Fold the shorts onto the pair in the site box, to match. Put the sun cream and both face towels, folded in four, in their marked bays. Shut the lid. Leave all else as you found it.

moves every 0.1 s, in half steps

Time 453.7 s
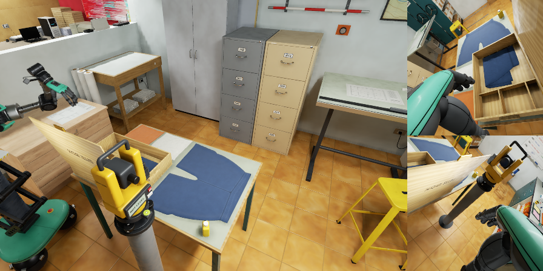C536 R263636442500600500598500483096t515488623i521606624m504606625r487607622l472604602e201649401 L294653543500600500402500518096t515512623i521394624m504394625r487393622l472396602e237672585

hold
B501504496
B503513487
B506525474
B508536462
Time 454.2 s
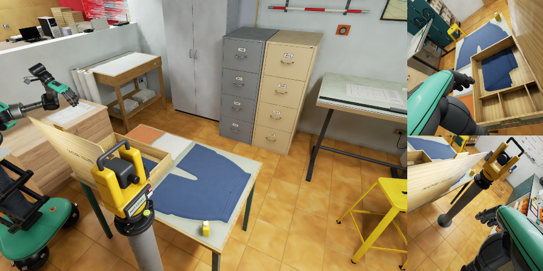C536 R262636441500600500598500479096t515488623i521606624m504606625r487607622l472604602e199649404 L297653541500600500402500521096t515512623i521394624m504394625r487393622l472396602e242672587

B511547451
B514555442
B516560436
B517562434
B517562434
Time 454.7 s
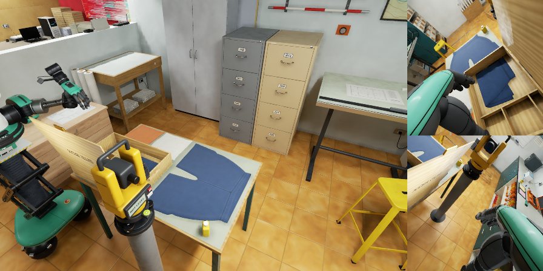C536 R260636447500600500590500456096t515488623i521606624m504606625r487607622l472604602e191649423 L319653535500600500410500544096t515512623i521394624m504394625r487393622l472396602e272672592

R501500499 L501500499 B516559437
B514553444
B511545452
B508535463
B505523475
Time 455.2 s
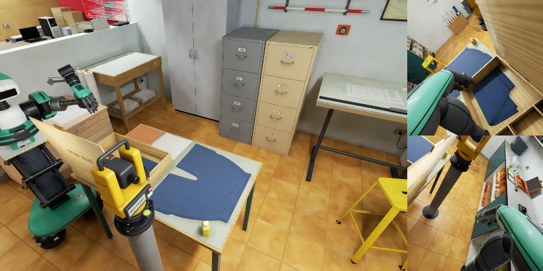C536 R261636450500600500581500441096t515488623i521606624m504606625r487607622l472604602e187649440 L334653527500600500419500559096t515512623i521394624m504394625r487393622l472396602e299672590

B502511489
B499506494
B497509491
B494517484
B491524477
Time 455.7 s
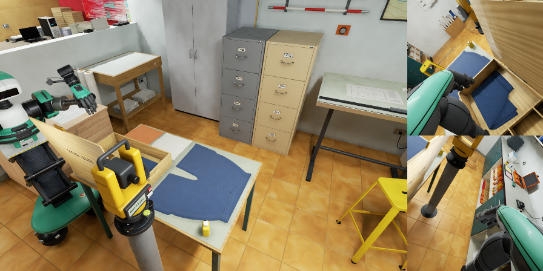C536 R257636450500600500578500438096t515488623i521606624m504606625r487607622l472604602e185649446 L333653525500600500422500562096t515512623i521394624m504394625r487393622l472396602e304672591

B489531470
B488536464
B487541459
B485545455
B484549452
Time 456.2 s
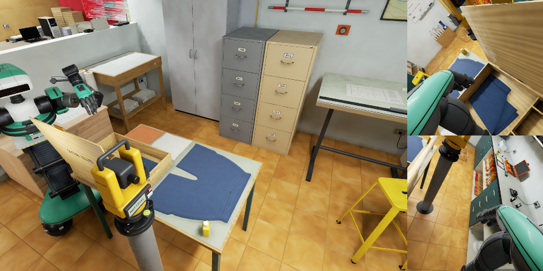C536 R249636463500600500568500427096t515488623i521606624m504606625r487607622l472604602e177649466 L336653525500600500432500573096t515512623i521394624m504394625r487393622l472396602e314672594

B484551450
B484552449
B484551449
B484549451
B485547454
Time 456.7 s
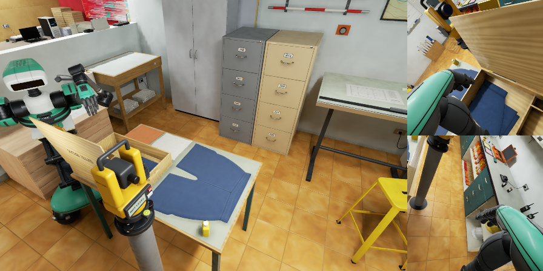C536 R242636480500600500553500415096t515488623i521606624m504606625r487607622l472604602e171649496 L338653525500600500447500585096t515512623i521394624m504394625r487393622l472396602e330672596

B486543458
B487538462
B489532468
B491526475
B494518482
